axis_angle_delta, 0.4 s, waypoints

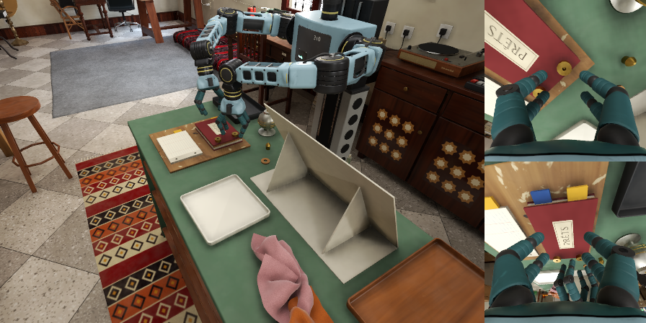R 538 -43 99, 1 34 -94, -100 7 1, 57, tips 19 -38 131, 19 35 131, -19 35 131, -19 -34 131. L 514 97 74, 0 0 -100, -71 70 0, 45, tips 19 28 131, 19 -34 131, -19 -34 131, -19 34 131. Base. Camera 890 887 621, -36 -70 -62, -89 46 0

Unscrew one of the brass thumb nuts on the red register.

right position: 0.6 2.2 -2.3; rotation: 0.53 -0.08 0.85 7.8; gripper: 7.9; thumb: 0.0 -1.0 0.0; index: 0.0 1.3 0.0; middle: 0.0 1.3 0.0; ring: 0.0 -1.4 0.0
left position: 0.0 0.0 -0.1; rotation: 0.03 0.25 -0.97 0.6; gripper: 2.8; thumb: 0.0 -0.8 -0.2; index: 0.0 1.6 -0.2; middle: 0.0 1.6 -0.2; ring: 0.0 -1.6 -0.2
base: 0.0 0.0 0.0
